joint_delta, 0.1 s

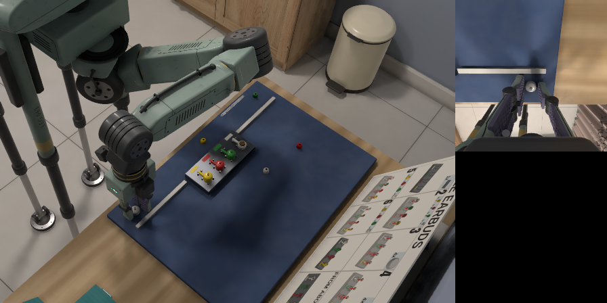R joints -34 112 66 122 -122 -97 -94, 514 -199 33, 0 0 -100, -2 -100 1, 25. Torso joints 606. Base. Camera 932 -541 1006, -30 49 -82, 78 62 8

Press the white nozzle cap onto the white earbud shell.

R500498502502502502500500
